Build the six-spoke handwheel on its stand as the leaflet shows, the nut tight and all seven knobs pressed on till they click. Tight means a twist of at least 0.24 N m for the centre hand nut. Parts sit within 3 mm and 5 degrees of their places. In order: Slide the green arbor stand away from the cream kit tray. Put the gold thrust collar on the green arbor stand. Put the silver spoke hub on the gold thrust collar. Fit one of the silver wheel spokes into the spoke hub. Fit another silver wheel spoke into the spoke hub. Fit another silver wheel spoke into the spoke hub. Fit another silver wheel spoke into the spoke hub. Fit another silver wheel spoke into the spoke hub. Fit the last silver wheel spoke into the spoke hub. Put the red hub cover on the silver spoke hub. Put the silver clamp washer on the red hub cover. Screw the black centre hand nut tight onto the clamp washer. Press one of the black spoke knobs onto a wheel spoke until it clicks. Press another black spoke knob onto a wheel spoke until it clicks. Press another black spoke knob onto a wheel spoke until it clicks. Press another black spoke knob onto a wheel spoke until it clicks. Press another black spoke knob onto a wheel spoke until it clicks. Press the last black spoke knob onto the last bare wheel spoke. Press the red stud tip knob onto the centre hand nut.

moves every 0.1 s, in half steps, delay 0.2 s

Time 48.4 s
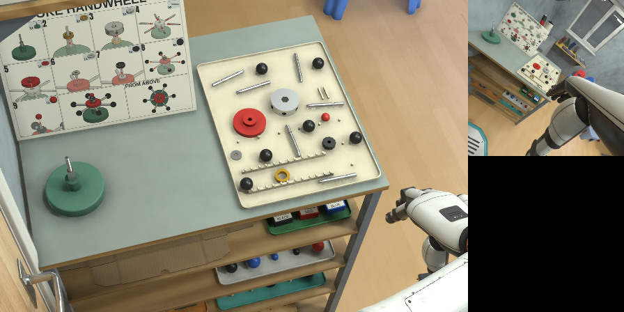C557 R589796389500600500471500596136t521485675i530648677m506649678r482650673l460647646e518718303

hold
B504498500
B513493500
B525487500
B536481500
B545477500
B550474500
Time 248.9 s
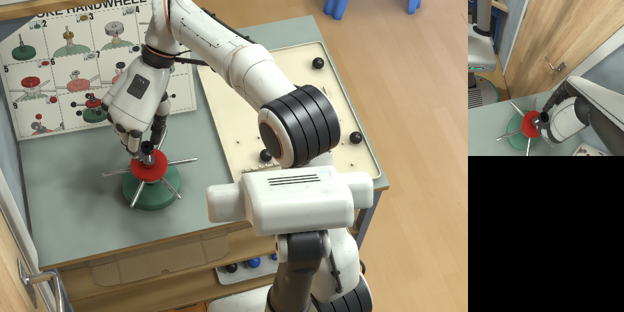C557 R467817460500600500442500418013t522542676i521591679m510564589r486561580l469559573e531722405

R507498500
R507498500
hold
hold
hold
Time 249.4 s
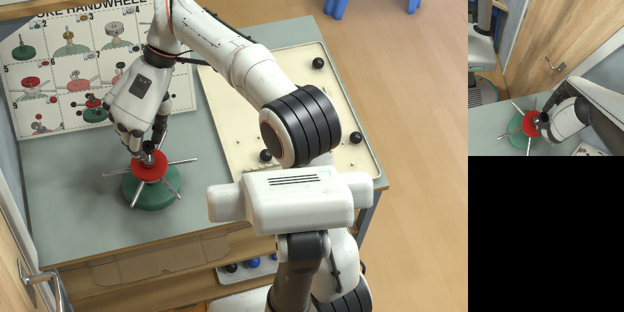C557 R467817460500600500442500418013t522542676i521591679m509562591r486560581l469558574e532722405

hold
R503498498
R506498499
hold
R503498498
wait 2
R502500496
R501504495
R500508496
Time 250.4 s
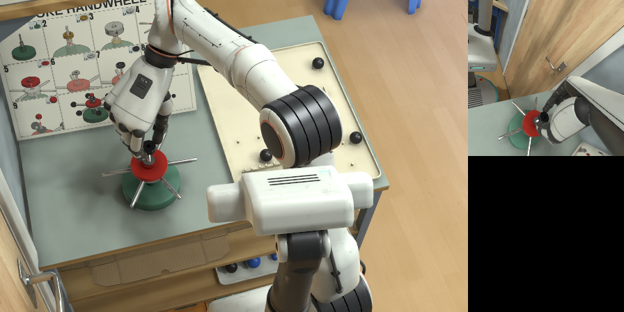C557 R468817460500600500442500418013t522542676i521591679m509562591r486560581l469558574e532722405

R501510497
hold
hold
hold
R502506499
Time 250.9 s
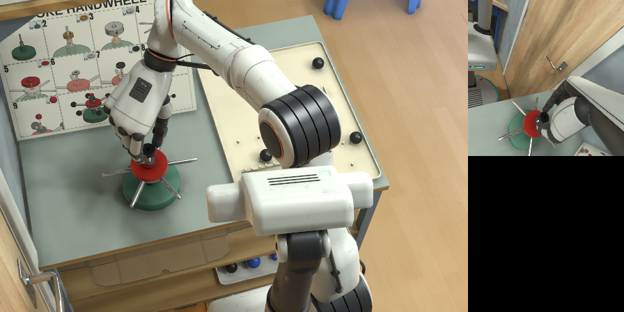C557 R467820460500600500442500418013t522542676i521591678m509562591r486560581l469558574e532722405

R503516501
R503524501
R502526499
R503516498
hold
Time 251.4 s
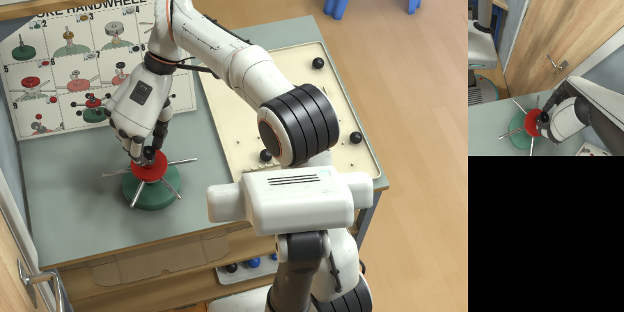C557 R467823460500600500442500418013t522542676i521591679m509563591r486560581l469558574e531723406

Rt499505499r500500501l501500501
hold
R502498499500504500500
R502500499500524500500i501494498
R501500497500546500500
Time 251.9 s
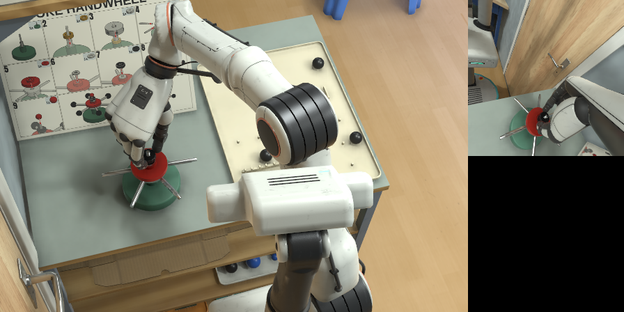C557 R467825460500600500442500418013t521543676i521591678m509563592r486560582l469558575e531723407

R501498497501560502500
R499500498503568501500t502507498i501492498m500501500r500500499l500500499
R499500498503572501500t502508498i501491498m500501499r500500498l500501498
R501498497502572503500t502510498i501490498m500501498
R502498499504572502500t501511497i501490497r499501498
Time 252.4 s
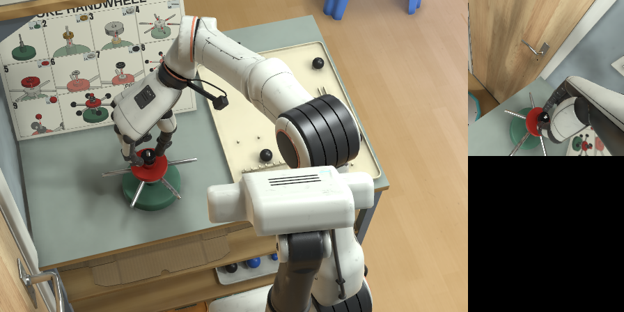C557 R467825459501600499410501457013t521542676i522590678m509563592r486560582l469558574e537719398

R502500499504568502500t501513497i501489497
R501500497504560502500t501512497i501488497m500500499
R501498497503550501500l501500499
R500498500503528501500
hold
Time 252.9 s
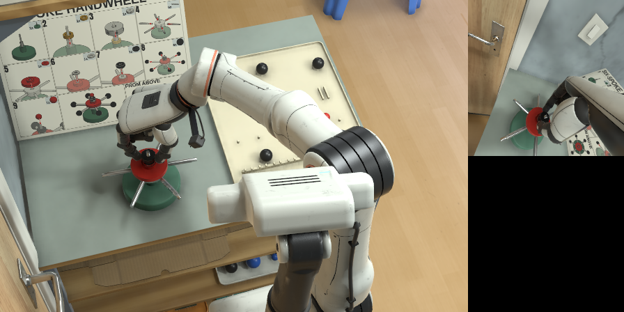C557 R467825459500600499402500518013t521543676i522590678m509564589r485561580l469559573e546714381

Rt502510498i502490498
Rt501509498i501492498
Rt501507498i501493498
R500500500t500503499i500498499
R497500499t499500500i500501500l500500501
R492500502500500496500t500499500l500500501
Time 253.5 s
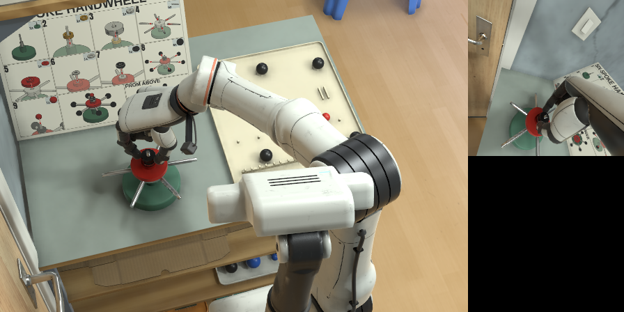C557 R466825459499600500403500526013t521542676i522590678m509564589r485561580l469559572e548714378

R484500505498500492500t500499500i499502500l501500500
R475508501497498490500t500500499i499503500l501500499
R466512494498494489500t500499499i500507500m500499502r500499502l501499501
R462508490499492494500t501497499i500511500m500500503r500500505l500499502
R459502489499490498500t501495499i500515500m500498510r500499506l501497507
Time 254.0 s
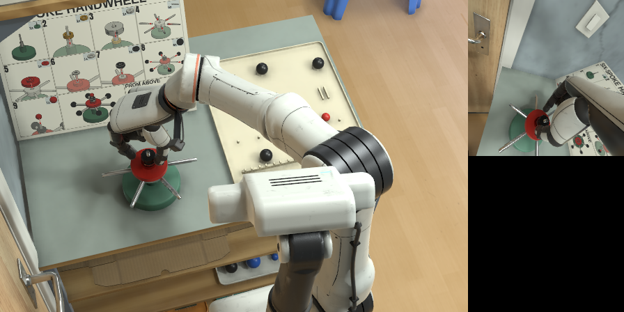C557 R463827459506600498403506525027t520530677i521593678m509564589r485561580l469559572e545714381

R461502497500490500500t500499499m500500508r500499504l501499504
R466498509501492502500t498502499m500500509r501496506l501498507
R476498519501492502500t496507499i500501500m500500507r501497505l501499506
R483496526501490502500t493508499r500498505l501499505
R498498532501490502500t490506499r500500503
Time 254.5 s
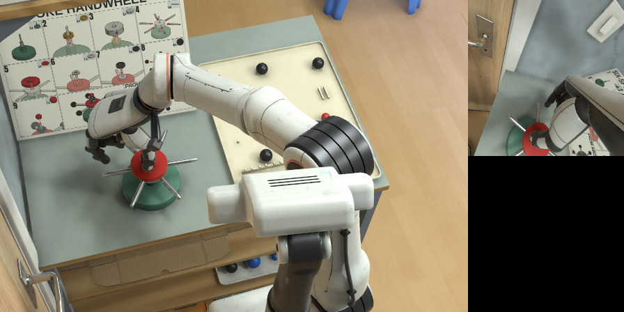C557 R453827458509600498402509517048t528517677i521609678m509562601r486557589l469556581e540715386

R511498535502488503500m500500501r500500503
R524498532504486502500
R534500519500488500500t483492501
R537504499500488500500t488486502
R533506485500490500500t495484502
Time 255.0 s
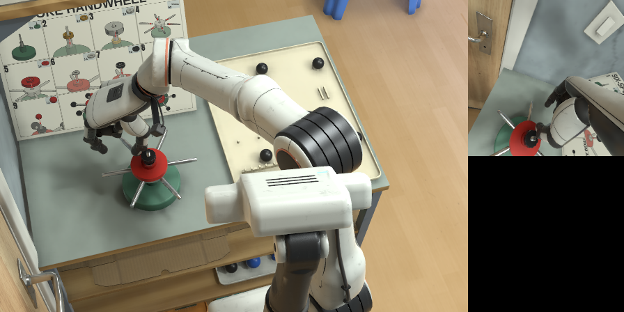C557 R454827465509600500401509510027t520537674i521609678m509562605r486557594l470555584e537717391

R524502474500492500500t501489501
R516498468500492500500t504493501l500500501
R504498467500490500500t506497501
R492498470498492501500t507501501
R480498474497492499500t507504500
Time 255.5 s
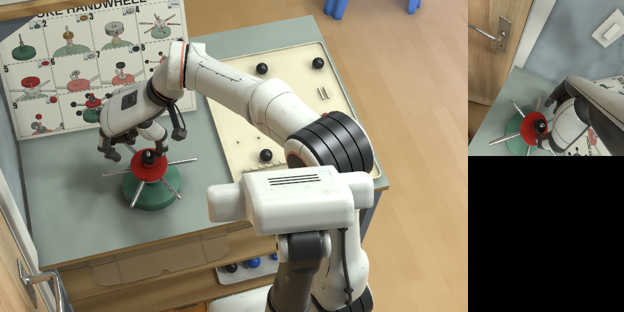C557 R460828460508600501400508501047t513517676i521609678m509562605r486557594l470555585e540716388

R473498481499492498500t507508500
R469498495500492500500t505512500
R470498508498492501500t501515499
R480498521501492502500t497516499
R489500529501490502500t493511499
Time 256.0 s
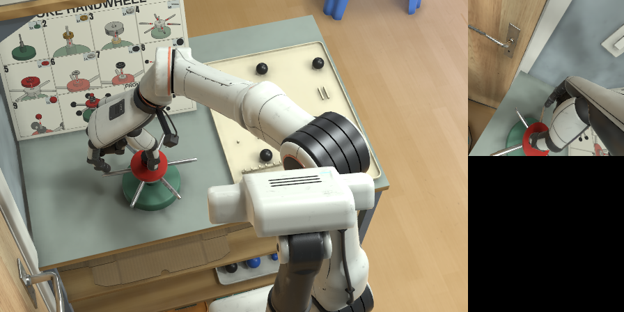C557 R454828455509600501401509493050t528515677i521609678m509562605r486557594l469555585e539716388

R502498531501488502500
R514500531501488502500t486500500
R527500522500490500500t489493501
R535502512500490500500t492487501
R536502498500490500500t497484502
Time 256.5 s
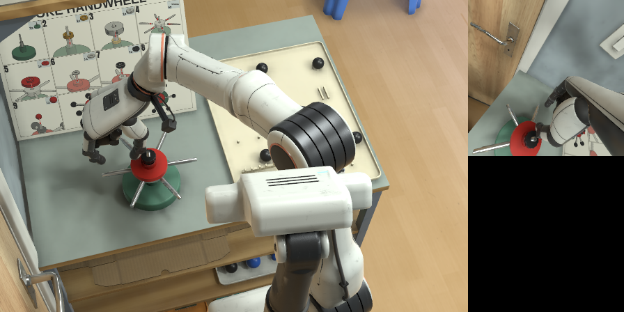C557 R453827461508600502401508485026t521538675i521609678m509562605r486557594l469555585e535718394

R534502482500492500500t502483502
R525502471500492500500t506487501
R512500465497494499500t510493501
R500500465497494499500t511498501
R491500468500492500500t509504501
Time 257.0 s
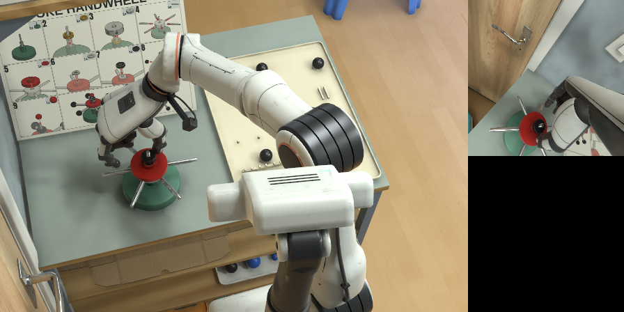C557 R460828459508600503403508476048t513516676i521609678m509562605r486557594l469555585e537717392

R480498477500492500500t506508500
R476496486500494500500t503511500
R483498494500496500500t499512499
R493498500t496512499
Rt494509499
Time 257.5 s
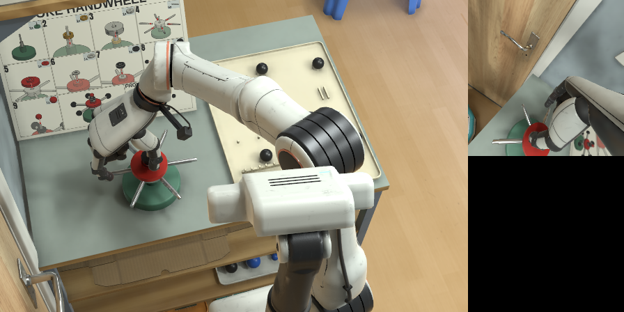C557 R456828452508600503405509470047t528517677i521609678m509562605r486557594l469555585e537717391

Rt492505500
R501498506500498500500t492502500
R493498511500494500500t492499500
R483500519500492500500t491497500
R487502526500490500500t490495500
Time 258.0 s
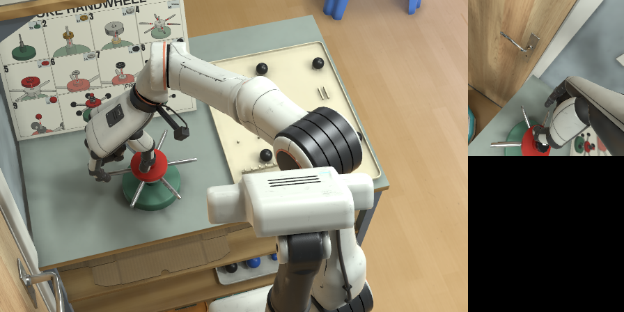C557 R455828452508600503405509469035t526529676i521609678m509562605r486557594l469555585e536717391

R498502532501490502500t490492500
R512500532501490502500t492489500
R525500527500490500500t496486501
R532500516500492500500t500485501
R536500502500492500500t504487501
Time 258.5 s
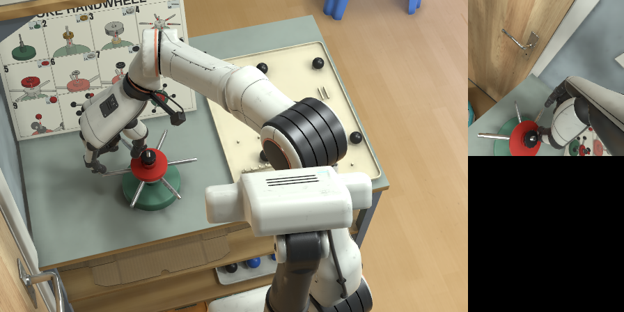C557 R453827458508600504408509461033t514532675i521609678m509562605r486557594l469555585e533719397

R533500490500492500500t507493501
R527500479500492500500t507497501
R518500471499492498500t507501501
R507498468499492498500t506504500
R494498471500492500500t504507500
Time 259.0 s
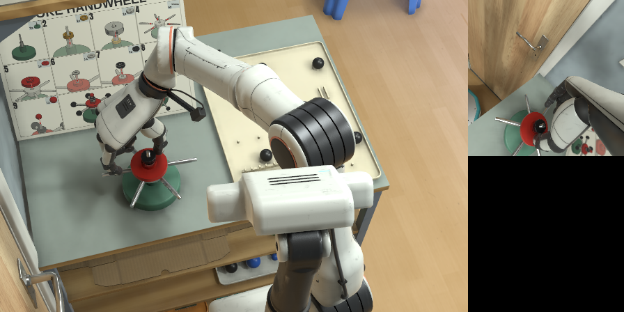C557 R461828457507600504412508454050t519514677i521609678m509562605r486557594l469555585e535718396

R485498474500492500500t502509500
R475500482499492498500t500511499
R473500493500492500500t497513499
R473500505498492501500t493514499
R476498519499490503500t489511499
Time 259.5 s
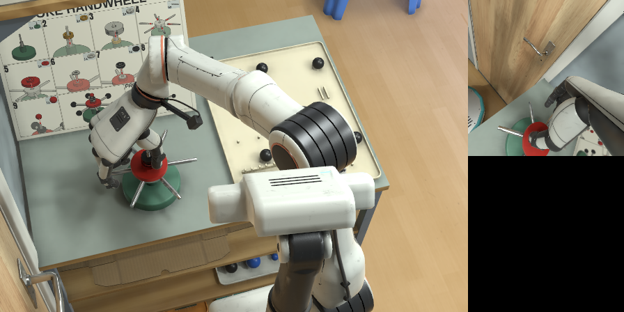C557 R458828450508600505415509448048t530516677i521609678m509562605r486557594l469555585e535718394

R488500530501488502500t487504499
R501502534500488500500t488496500
R515502530500490500500t491491501
R526500524500492500500t495487502
R535500512500492500500t500485502
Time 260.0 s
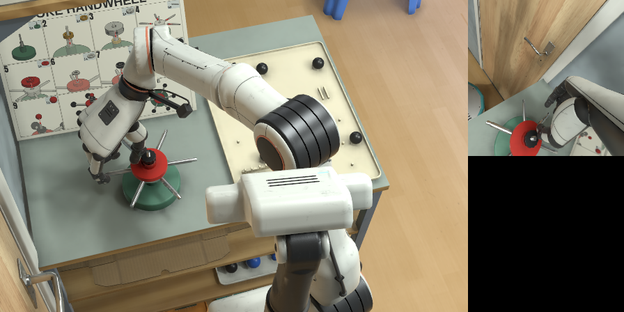C557 R454828455507600505420509441028t518537674i521609678m509562605r486557594l469555585e530720399

R537500499500492500500t505486502
R536498486500492500500t508490501
R529498474500492500500t510495501
R514498469500492500500t508501500
R502500468499492498500t505504500
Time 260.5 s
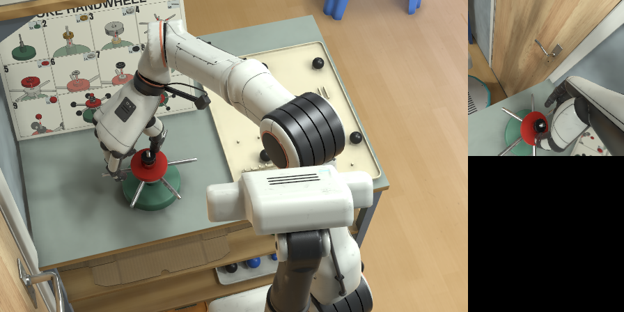C557 R462828456506600506425508434048t517516677i521609678m509562605r486557594l469555585e532720400

R491500473499492498500t503506500
R481498476500492500500t501508500
R476496486498492501500t498510500
R472496496498492501500t494512499
R475498512500490500500t490510499
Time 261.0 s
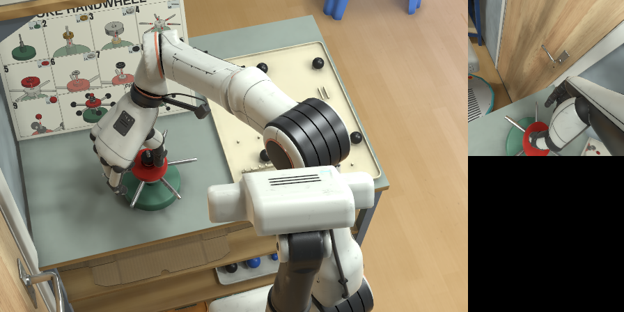C557 R461828448506600507430509429049t529515677i521609678m509562605r486557594l469555585e533719396

R479500524500490500500t488509499
R489500532501488502500
R504502535501488502500t486493500
R520502530501488502500t490487501
R531504526500490500500t495482502
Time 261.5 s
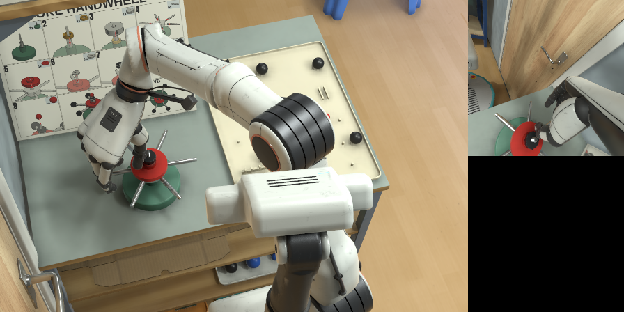C557 R456828451506600506436508424025t523539675i521609678m509562605r486557594l469555585e529721400

R542504517500492500500t502481502
R546502510500494500500t506486502
R530500503500496500500t508493501
R510498501t505502501
Rt504506500
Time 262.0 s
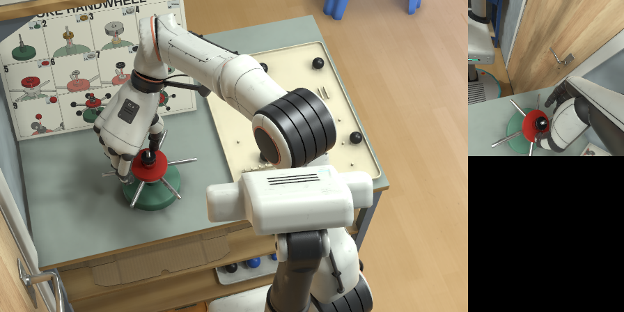C557 R464828457504600507442508419047t517518677i521609678m509562605r486557594l469555585e530722403

Rt502506500
R503498501t501504500i500497500
R509494511491500505500t500508500i500495500
R514492520485500511500t500505500i500495500
R515494521t500505500i500495500
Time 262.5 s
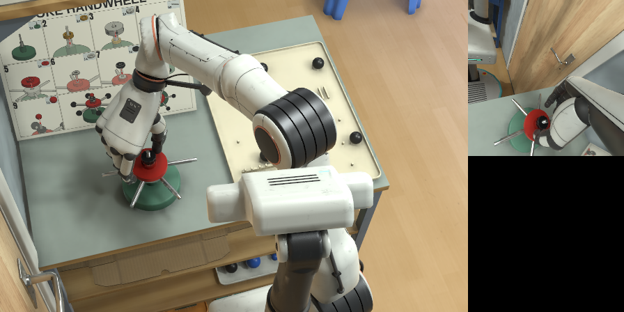C557 R464828457504600506443507418040t521524677i521607678m509562605r486557594l469555585e530722403

R513496513497500502500t500505500i500495500
Rt500508499i500493499m500500499r500501499l501500499
R503500501t500502500i500498500m500500501l501500500
Rt500505499i500494499m500500499l500500499
Rt500499500i500501500m500500501l500500501
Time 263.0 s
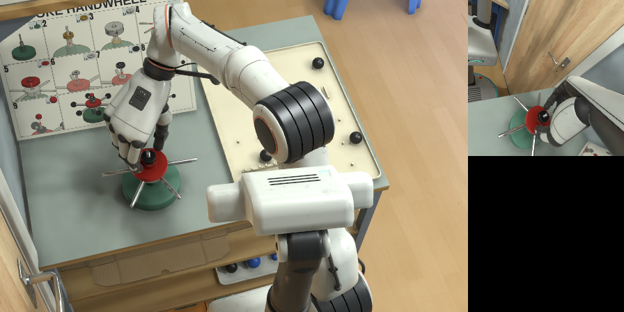C557 R466827460499600500443499418025t521534676i522599678m509562605r486557594l470555584e530724408

Rt500501500i500499500r500500501l500500501
Rt500503501i500498501l501500500
Rt500504500
Rt500505500i500495500
Rt500505500i500494500
Ri500494500
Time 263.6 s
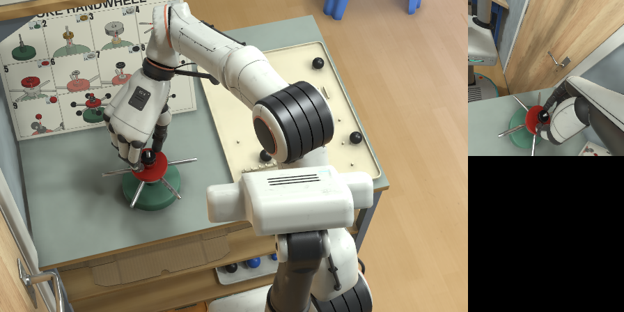C557 R466828461500600500443500418020t521538677i522596678m509562605r486557594l470555585e530724408

R503498498t500504500i500494500
Rt500504499i500494499r500500499
Rt501516495i502483494m500500496r499500496l500501497
Rt502527491i504473490m500499495l500500496
Rt503530489i505470488r500500496l501500496
Rt503530490i505470489m500500495r500500496l501501496
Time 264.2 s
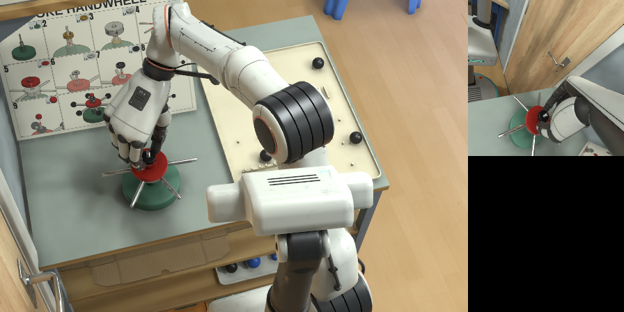C557 R466828460500600500443500418012t521543677i522590678m509562605r486557593l470556584e530724408

Rm500500495r500501496
Rm500500496r500501496l501501497
Rm500500496r500501496l500501497
R503496501500504500500m500500496r500501496l500501497
R502496499500520500500m500500496r500501496l500501497
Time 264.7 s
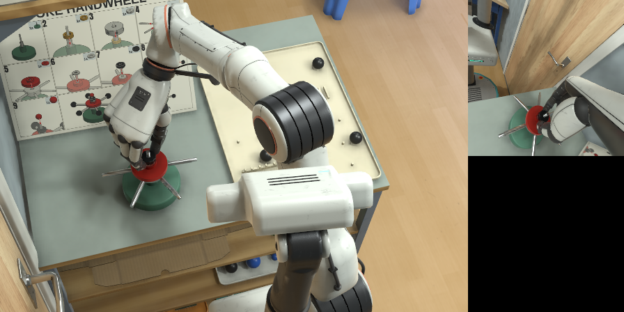C557 R466828460500600500443500418011t521543676i522590678m509561597r486558586l470557578e530724408

R503496498500538500500m500501496l500501497
R503496498501552502500r499502498
R503496498501558502500
R503494498503560501500m499502499r499502499l500501499
R502494499503558501500
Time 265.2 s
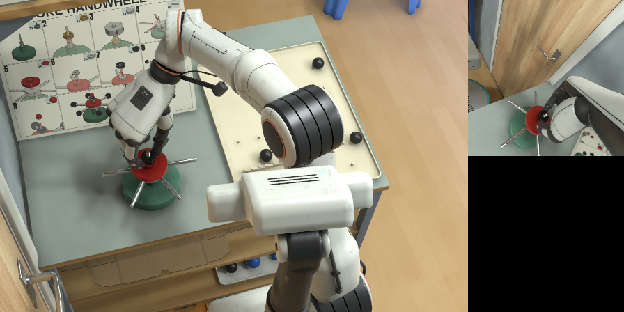C557 R466828460500600499424500435011t521543676i522589678m510562590r486559581l469559573e534721404

R503494498501552502500
R503494498502540503500
R502494499504522502500
R502494499503508501500
hold
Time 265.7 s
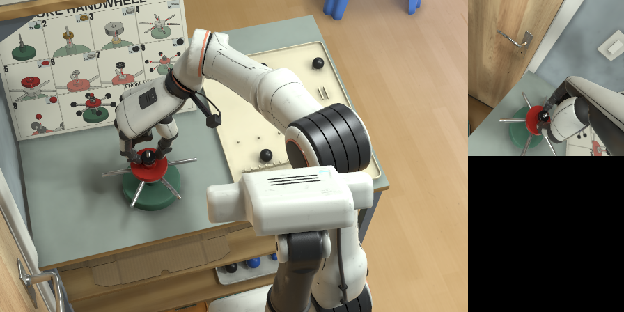C557 R467828460500600499402500480012t521543676i522589678m509564589r485561580l469560572e541716392

hold
R502494499500518500500
R502494499500540500500
R502494499503552501500
R503496498503558501500
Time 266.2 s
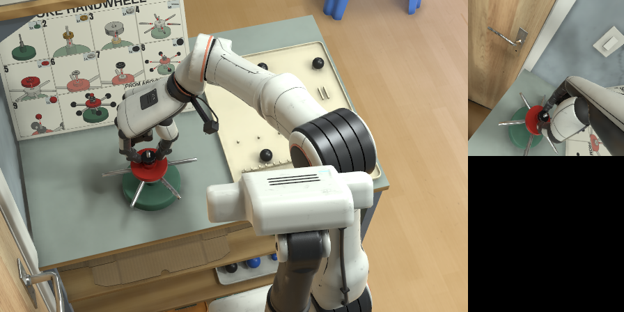C557 R467828460500600499401500489012t521543676i522589678m509564589r485561580l469560572e542716389

R503496498503558501500
R502496499503554501500
R502496499502548499500
R503496498502540499500
R502496499503524501500
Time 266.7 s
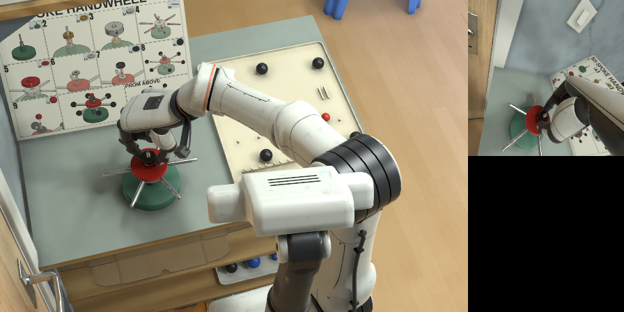C557 R467828460500600499408500540012t521543676i522589678m509564589r485561580l469560572e548713376

R502496499503508501500
R502496499502502499500
hold
hold
hold
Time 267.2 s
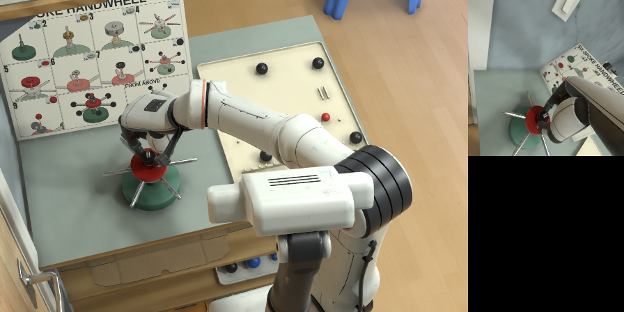C557 R467828460500600500419500558012t520543676i522589678m509564589r485561580l469560572e551713373

hold
R503494501
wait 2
R503494501500512500500
R503494501500526500500
R502494499500530500500
R502494499500528500500
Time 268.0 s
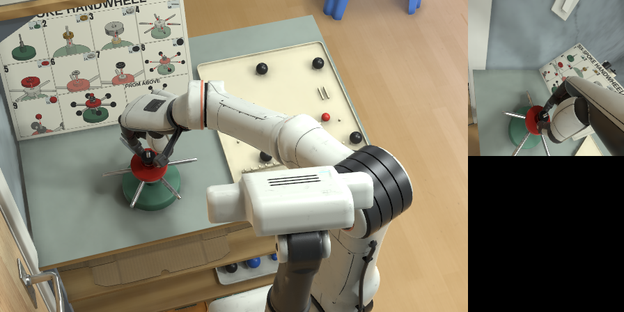C557 R467828460500600500421500561012t521543676i522589678m509564589r485561580l469560572e551713372

R502494499502528499500t505530490
R502494499502530499500
R503494501500530500500
R502494499500532500500
R502494499502534499500
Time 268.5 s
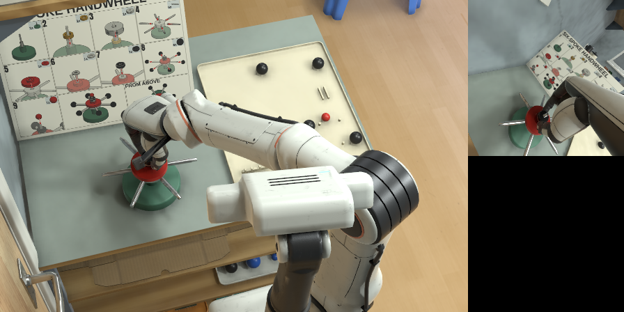C557 R467828460500600500440500580012t521543676i522589678m509564589r485561580l469560572e552713370

R502494499502538499500
R502494499499542498500
R500494500500542500500
R500494500502528499500
hold
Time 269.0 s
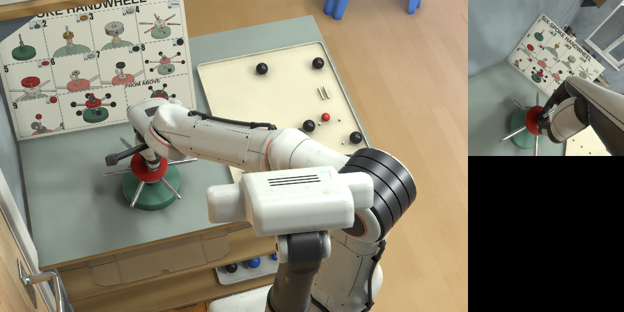C557 R467827460500600500471500596012t521543676i522589678m509564589r485561580l469560572e551713372

hold
R503494501500516500500
R502494499500532500500
R502494499499542498500
R502494499499546498500t507531489
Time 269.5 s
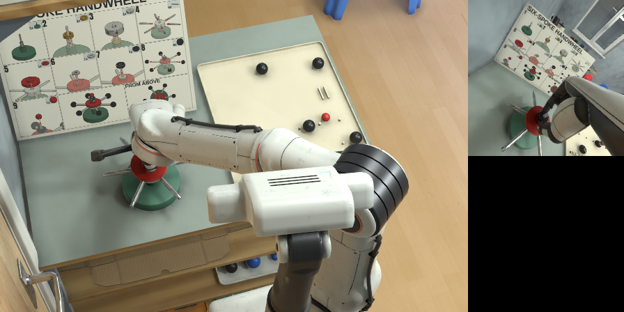C557 R467827460500600501487499599012t520543676i522589678m509564589r485561580l469560572e549713373

R502494499500542500500
R500494500500532500500
R500494500499518498500
Rt511531490
hold
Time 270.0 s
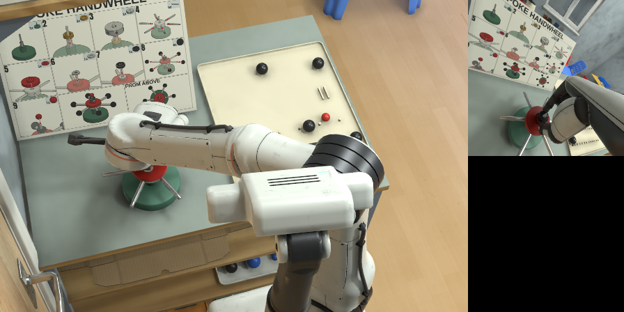C557 R467827460500600501524499597012t517543676i522589678m509564589r485561580l469560572e541714378

hold
Rt505516496i502485496
Rt499500500i500499500
Rt500499500i500501500
Rt500499500i500501500
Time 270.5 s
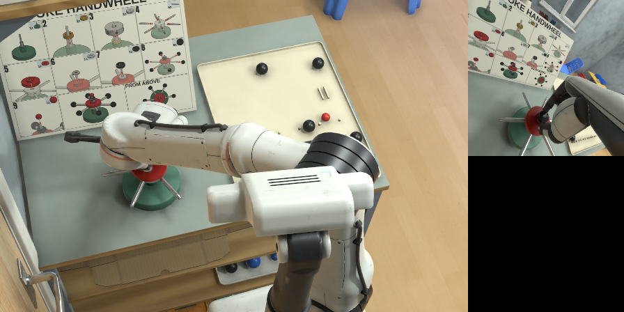C557 R466827460500600501526499597013t517542676i522589678m509564589r485561580l469560572e540714378

Rt501499499i500502499
Rt501498500i500502500
Rt503492500i500509500m500497504r500499502l501498504
Rt504492500m500499505r500497509l500499505
Rt503495500m500499510r500499507l501497508
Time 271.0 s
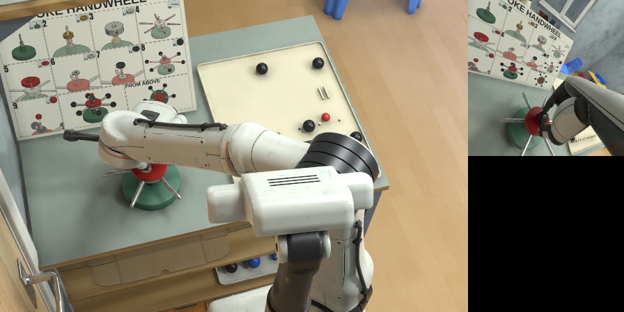C557 R466827460500600501526499597018t517539676i522593678m509564589r485561580l469560572e540714378

Rt502499500m500499510r500499503l500499505
Rm500499509r500500503
Rl501500502
Rm500501503r500500503l501500502
Rr500500503l501500502
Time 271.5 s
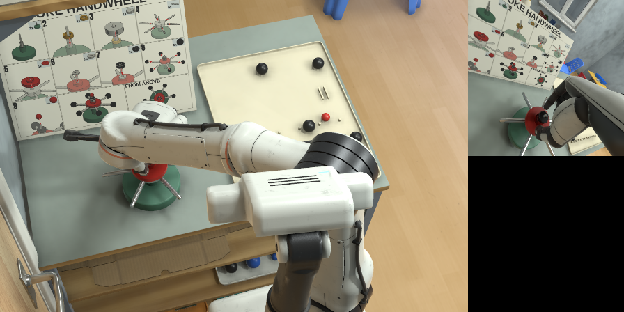C557 R466827460500600501526499596027t521532676i522601678m509561603r486558589l469557580e540714378

Rr500500503l500500502
Rr500499502
Rr500499502l501499501
R503500501
R504502500l501499501
hold
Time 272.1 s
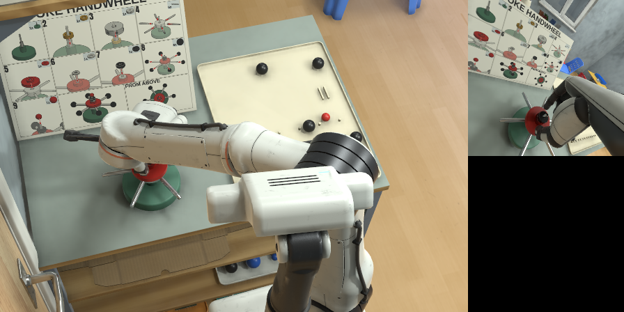C557 R466827460500600501526499596028t521532676i522601678m509562605r486557594l469556584e540714378

R502498499
hold
R503498501499504498500
R501500502497522495500
R499500503493542488500
R498500504490554483500
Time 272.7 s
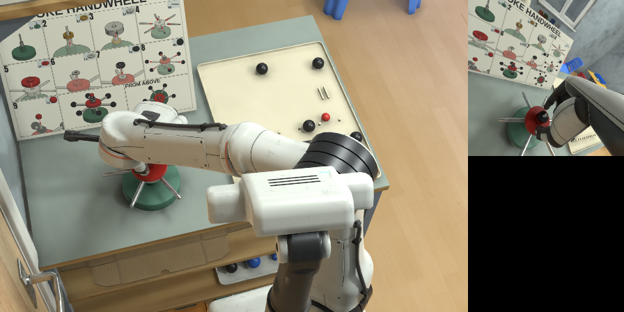C557 R467827460501600500527499596028t521532676i522601678m509562605r486557594l470556585e540714379

R498500504487562482500
R499502503485564483500
R500502504484564484500
R501502506480564486500
R504502507479564487500
